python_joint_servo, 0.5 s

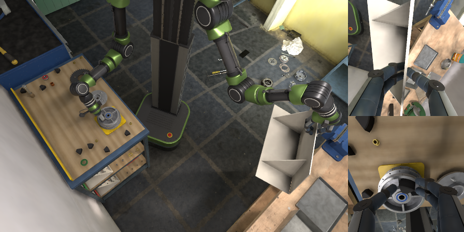R joints 13 -2 98 40 -88 109, 460 -229 953, -7 4 -100, -48 -88 0, 38, tips 0 -28 145, 12 27 147, -12 27 146. L joints 60 41 103 -20 -94 -165, 341 781 1345, 2 23 -97, 7 97 23, 0, tips 0 6 145, 12 -8 146, -12 -8 146. Torso joints 810. Base. Camera 904 296 2176, -44 -9 -89, -33 94 7
right.servo_j([0.223, -0.034, 1.713, 0.693, -1.537, 1.903])
right.gripper.move(0.038)
right.move_thumb(0.000, -0.028, 0.145)
right.move_index(0.012, 0.027, 0.147)
right.move_middle(-0.012, 0.027, 0.146)
left.servo_j([1.054, 0.712, 1.804, -0.349, -1.632, -2.886])
left.gripper.move(0.000)
left.move_thumb(0.000, 0.006, 0.145)
left.move_index(0.012, -0.008, 0.146)
left.move_middle(-0.012, -0.008, 0.146)
torso.move(0.810)
base.move(0.000, 0.000, 0.000)

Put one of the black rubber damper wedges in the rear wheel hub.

right.servo_j([0.206, -0.082, 1.811, 0.669, -1.513, 1.901])
right.move_thumb(0.000, -0.027, 0.145)
right.move_middle(-0.012, 0.028, 0.146)
left.servo_j([1.054, 0.712, 1.805, -0.349, -1.634, -2.887])
left.move_thumb(0.000, -0.015, 0.133)
left.move_index(0.012, 0.011, 0.136)
left.move_middle(-0.012, 0.015, 0.133)
